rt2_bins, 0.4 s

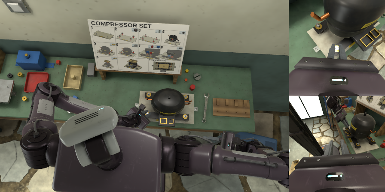R 175 -368 190, 19 90 -40, 98 -21 0, 24. L 328 -102 57, 47 -45 -76, -69 -73 0, 12. Base. Camera -10 -103 1339, 32 2 -95, 5 -100 0

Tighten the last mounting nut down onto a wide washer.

0 128 128 128 128 128 128 199 128 128 128 127 128 69 255 128 128 128
